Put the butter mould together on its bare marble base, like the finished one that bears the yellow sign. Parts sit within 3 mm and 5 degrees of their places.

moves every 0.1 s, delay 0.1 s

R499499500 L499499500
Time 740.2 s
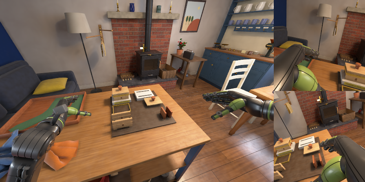C533 R575568326425561525524490596096t515488623i521606624m504606625r487607622l472604602e620601244 L434579338535556575570538439096t515512623i521394624m504394625r487393622l472396602e406622250 E495533

R499496500 L499497500
R499490499e500491500 L499491499e500491500
R499482499e499483499 L499483499e500483499
R499476500e500477500 L499476500e500477501
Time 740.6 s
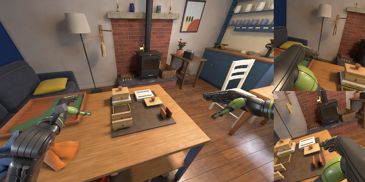C533 R575568326425561525524490597096t515488623i521606624m504606625r487607622l472604602e620602244 L434578338535556575570538439096t515512623i521394624m504394625r487393622l472396602e406623250 E495533

R499472500e502474502 L499473500e500476505
R499474499e502476502 L499474499e500477504
R499479499e500480500 L499479499e500480500
R499481499e499482499 L499481499e500481498
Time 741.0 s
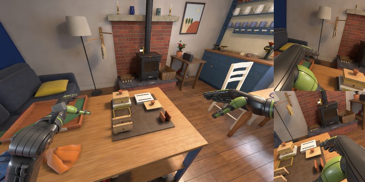C533 R575566326425561525524490596096t515488623i521606624m504606625r487607622l472604602e620601245 L434577338535556575570538439096t515512623i521394624m504394625r487393622l472396602e406623252 E495533

R499479499e500480500 L499480499e500480499
R499481499e499481499 L499481499e500481498
R499487499e497487497 L500487500e501484493
hold
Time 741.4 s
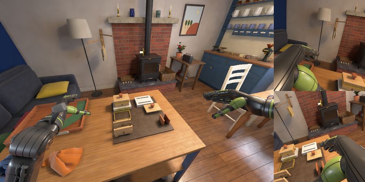C533 R575567326425561525524490597096t515488623i521606624m504606625r487607622l472604602e620601244 L434578338535556575570538439096t515512623i521394624m504394625r487393622l472396602e406623251 E495533

L499500499
hold
hold
hold
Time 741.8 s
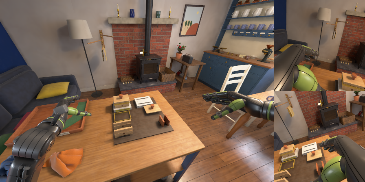C533 R575569326425561525524490596096t515488623i521606624m504606625r487607622l472604602e619601244 L434579338535556575570538439096t515512623i521394624m504394625r487393622l472396602e406623249 E495533

B500500501
B499499505
B498496512
B497494520
R501499499 B496492528
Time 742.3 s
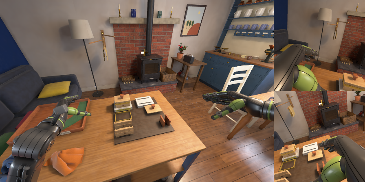C533 R575568326425561525524490596096t515488623i521606624m504606625r487607622l472604602e620601244 L434579338535556575570538439096t515512623i521394624m504394625r487393622l472396602e406622249 E495533

R501499499 B496490535
B495488541
B494487547
B493485554
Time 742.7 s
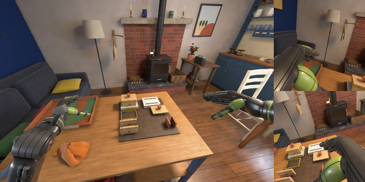C533 R575568326425561525524490596096t515488623i521606624m504606625r487607622l472604602e620601244 L434579338535556575570538439096t515512623i521394624m504394625r487393622l472396602e406622249 E495533

B492483560
B492481564
B492480569
B491479573
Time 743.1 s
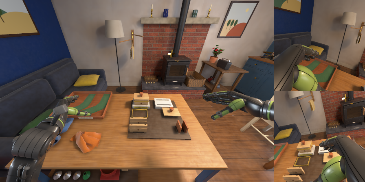C533 R575568326425561525524490596096t515488623i521606624m504606625r487607622l472604602e620601244 L434579338535556575570538439096t515512623i521394624m504394625r487393622l472396602e406622250 E495533

B490478576
B490478578
B490477581
B490476583
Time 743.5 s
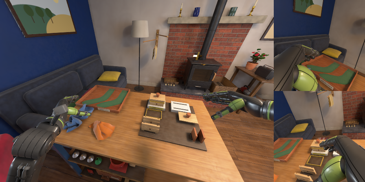C533 R575568326425561525524490597096t515488623i521606624m504606625r487607622l472604602e619601244 L434579338535556575570538439096t515512623i521394624m504394625r487393622l472396602e406622249 E495533

B490476584
B490476583
B490476583
B490477581
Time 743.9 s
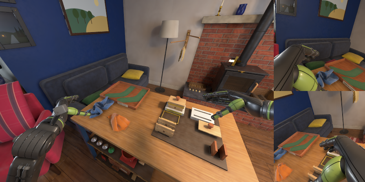C533 R575568326425561525524490597096t515488623i521606624m504606625r487607622l472604602e620601244 L434579338535556575570538439096t515512623i521394624m504394625r487393622l472396602e406622250 E495533

B490477580
B491478577
B491479573
B491480569
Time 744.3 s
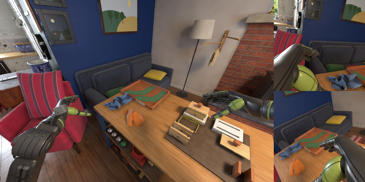C533 R575568326425561525524490597096t515488623i521606624m504606625r487607622l472604602e619601244 L434579338535556575570538439096t515512623i521394624m504394625r487393622l472396602e406622250 E495533

B492481566
B493483561
B493484555
B493486549
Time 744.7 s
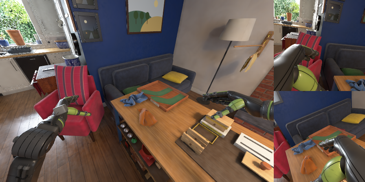C533 R575569326425561525524490597096t515488623i521606624m504606625r487607622l472604602e619601244 L434579338535556575569538439096t515512623i521394624m504394625r487393622l472396602e406622250 E495533

B494488543
B495490536
B496491530
B497493523
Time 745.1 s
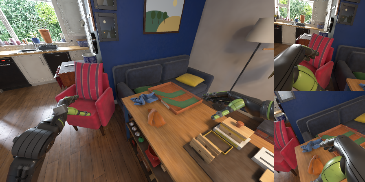C533 R575569326425561525524490597096t515488623i521606624m504606625r487607622l472604602e619601244 L434579338535556575570538439096t515512623i521394624m504394625r487393622l472396602e406622250 E495533

B498496515
B499498507
hold
hold
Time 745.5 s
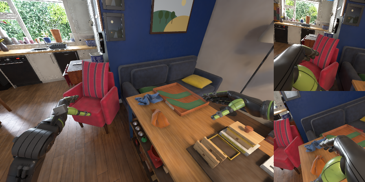C533 R575569326425561525524490597096t515488623i521606624m504606625r487607622l472604602e619601244 L434579338535556575570538439096t515512623i521394624m504394625r487393622l472396602e405622249 E495533

hold
hold
E497500
E482503
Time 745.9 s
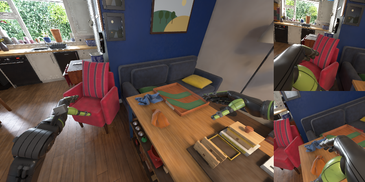C533 R575568326425561525524490597096t515488623i521606624m504606625r487607622l472604602e619601244 L434579338535556575570538439096t515512623i521394624m504394625r487393622l472396602e406622249 E495533

E455507
E422512
E391516
E368519
